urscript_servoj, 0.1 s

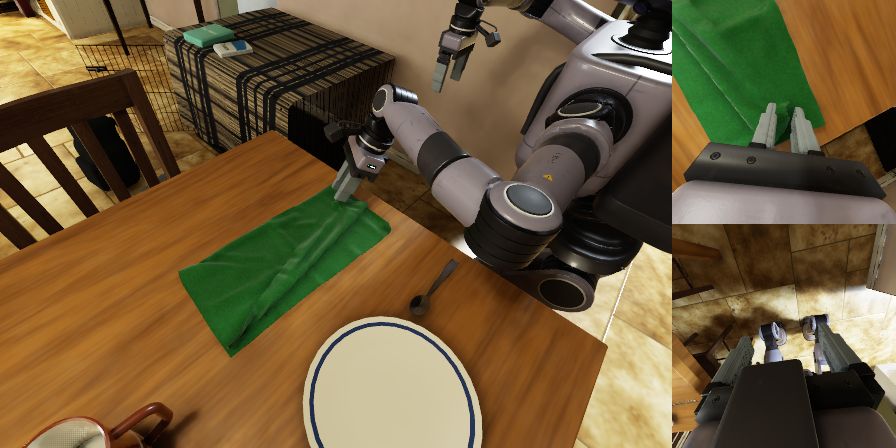R joints 103 6 -85 86 103 -97 81, 403 18 889, 0 0 -100, 0 -100 0, 94. L joints 62 94 -61 123 -110 87 82, 360 489 809, 24 30 -92, 79 -61 0, 24. Torso joints 208. Camera 40 888 1278, 42 -51 -75, -73 -68 6
servoj([1.8007, 0.1005, -1.4854, 1.4945, 1.7916, -1.6939, 1.4183]) # right
rq_move(0) # right
servoj([1.0868, 1.6490, -1.0605, 2.1521, -1.9190, 1.5131, 1.4351]) # left
rq_move(191) # left
set_torso([0.208])

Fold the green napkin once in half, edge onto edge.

servoj([1.0786, 1.6315, -1.0655, 2.1615, -1.9312, 1.5141, 1.4595]) # left
